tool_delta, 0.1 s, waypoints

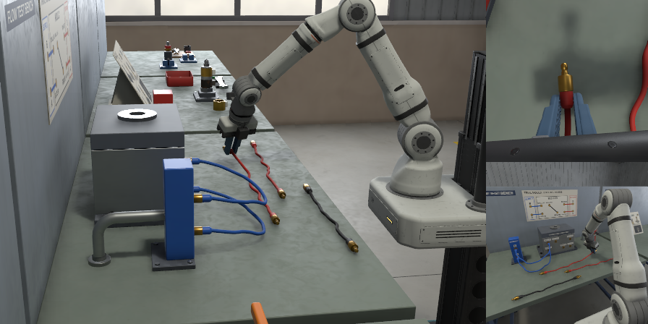R -29 578 1884, -20 91 37, 88 0 48, 15. Camera 630, 0 31 95, 100 -1 0

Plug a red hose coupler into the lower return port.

R517492505508500484485
